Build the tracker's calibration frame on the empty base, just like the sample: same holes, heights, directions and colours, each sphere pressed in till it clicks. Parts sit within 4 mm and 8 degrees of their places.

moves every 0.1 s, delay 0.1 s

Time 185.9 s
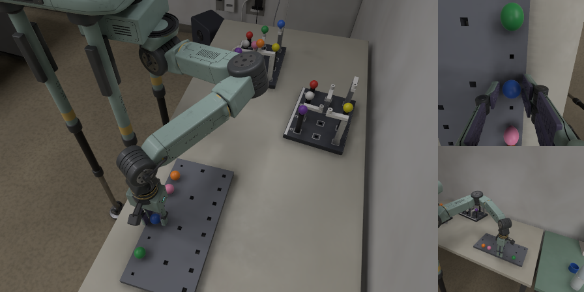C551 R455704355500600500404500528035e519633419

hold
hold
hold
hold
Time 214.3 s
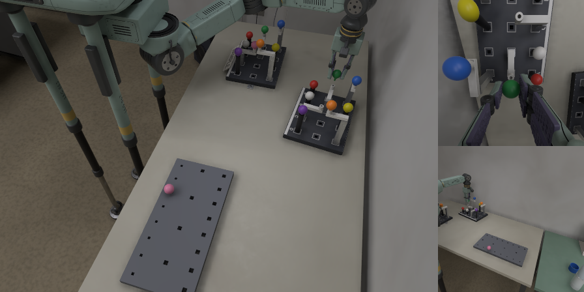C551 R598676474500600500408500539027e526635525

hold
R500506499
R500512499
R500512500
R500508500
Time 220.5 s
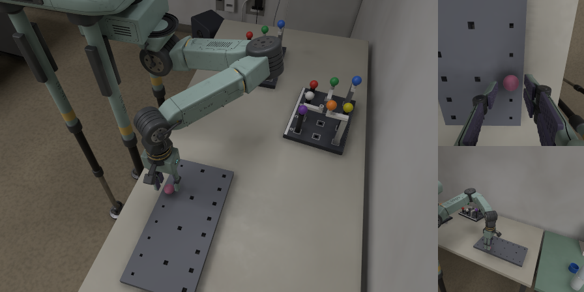C551 R462699379501600500404501528044e531634437

hold
hold
R501506500
R501512500
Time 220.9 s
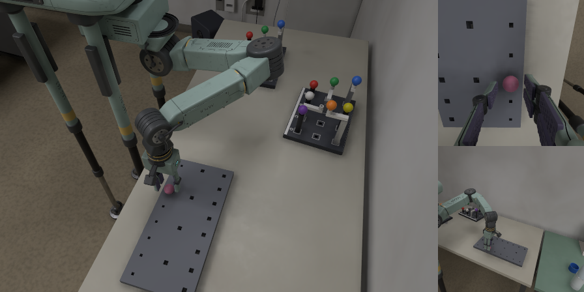C551 R462700379500600500404500528044e531634437

R501512500
R500508500
hold
R500502500
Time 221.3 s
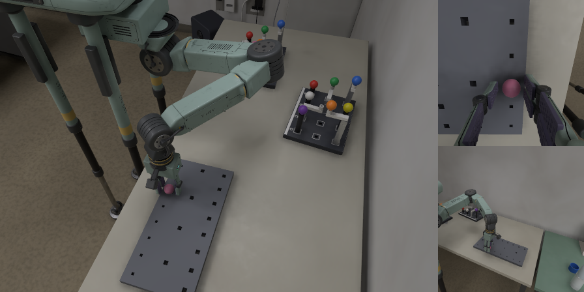C551 R462704379500600500404500528044e532636437

hold
R500500500500500500460
R500500500500500500460
R500500500500500500460
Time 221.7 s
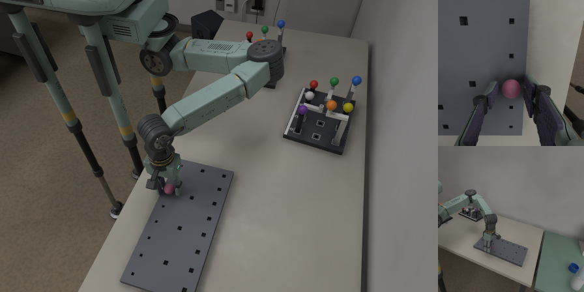C551 R462704379500600500404500528041e532636437

R500500500500500500462
hold
hold
hold
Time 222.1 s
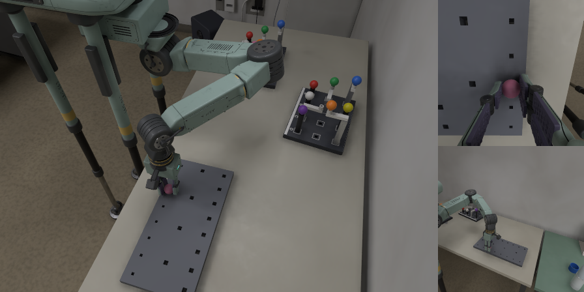C551 R462704379500600500404500528028e532636437

hold
R500495500
R500486500
R506480504
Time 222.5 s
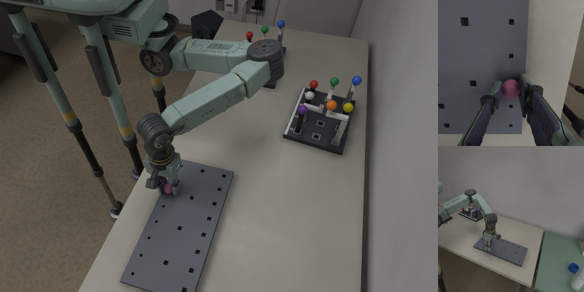C551 R462703379500600500404500528027e532636437

R516478510
R528478516500501500500
R537479521
R543481525501501500500
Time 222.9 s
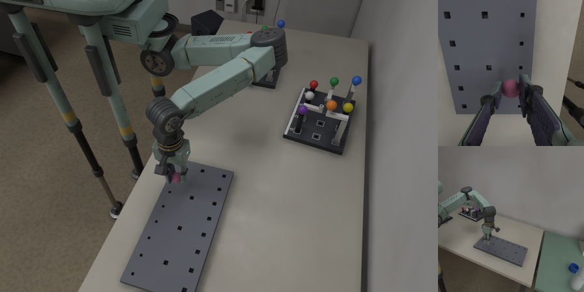C551 R471693384500600499404500529027e534632446

R545482526
R545484526501501499500
R545484526500502499500
R546484527e503508548
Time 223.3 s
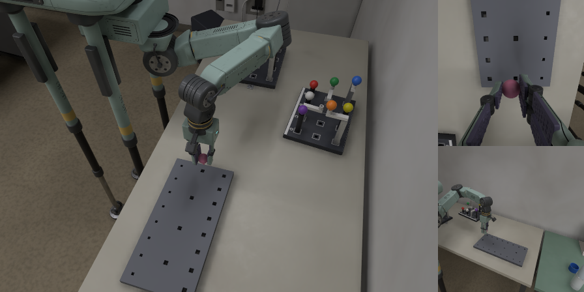C551 R490686395500600500405500530027e540632468

R547485528501501500500e501510545
R547486527501501500500e495498545
R546486526501501499500e490488544
R546486527501501499500e490494539
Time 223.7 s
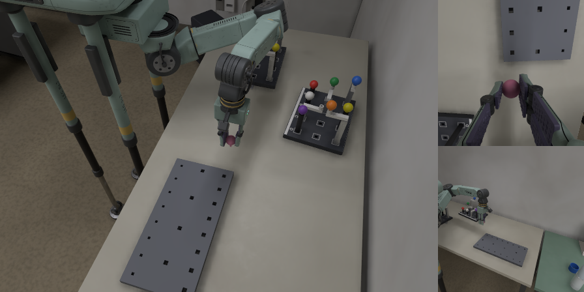C551 R510679407499600500405500532027e540635489

R546487527500502500500e487491537
R547487527e485488534
R546487527501501499500e488493527
R546488526501501499500
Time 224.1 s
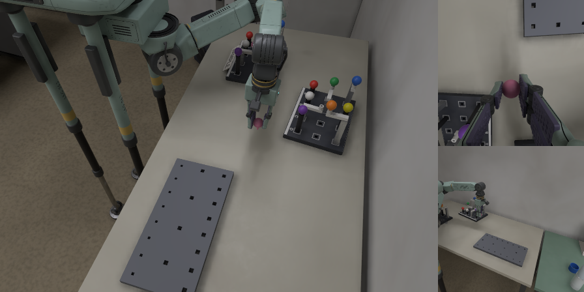C551 R530673418499600500406499534027e534631506

R548489527500501499500e489495520
R547490527500501499500e487488518
R547490528500501499500e490492514
R547491527500501499500
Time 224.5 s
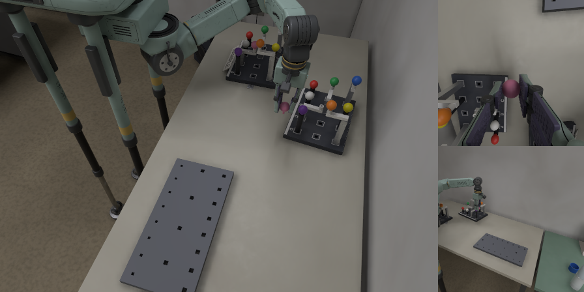C551 R548669428499600500407500536027e530629514

R547494527500501499500
R548497527501502499500
R546501526
R541507524e501502500
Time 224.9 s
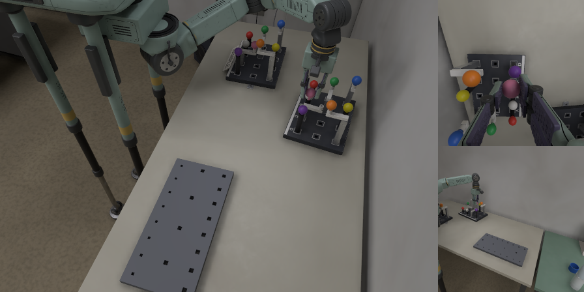C551 R571666441500600500408500538027e529630517

R533514519500501499500e498496501
R522519512e499499502
R510522505
R503518500
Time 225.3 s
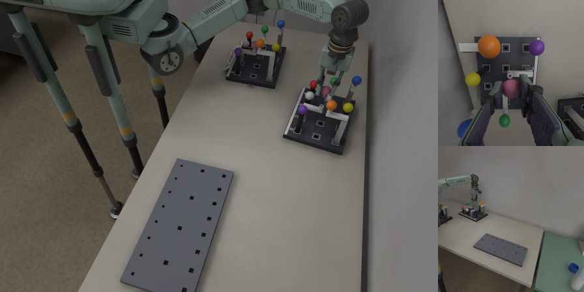C551 R584672449500600500408500539027e529630518

R500509499
hold
hold
R500500500
R500503500
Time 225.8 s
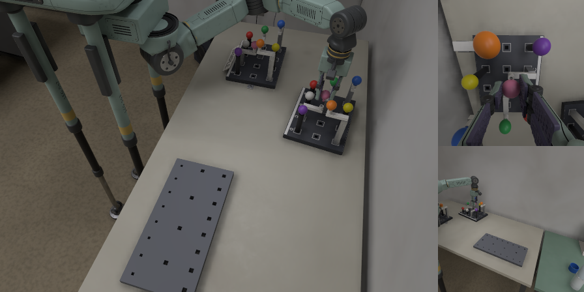C551 R584676448500600500408500539027e529632519

R500509500
R500512500
R500510500
R500508500
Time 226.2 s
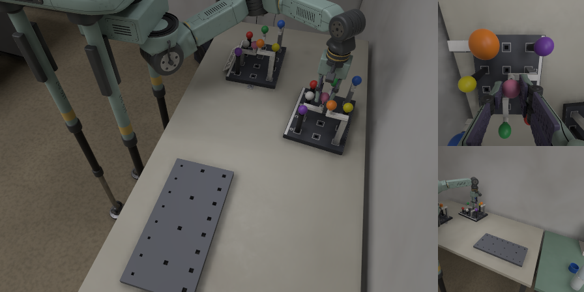C551 R584679449500600500408500539027e529633519

R500508500
R500506500
R500503500
hold
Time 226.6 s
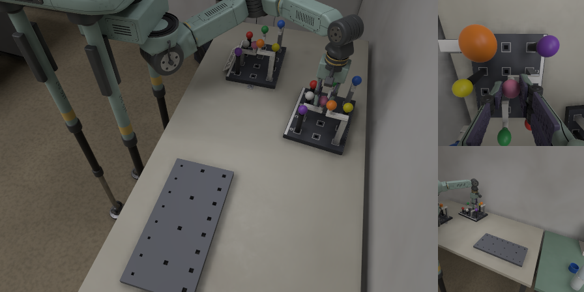C551 R584682448500600500408500539027e529635520

hold
hold
hold
R500502500
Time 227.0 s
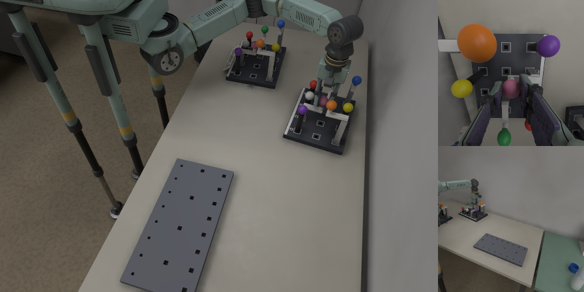C551 R584682449500600500408500539027e529635520

R500505500
R500507500
R500507500
R500505500
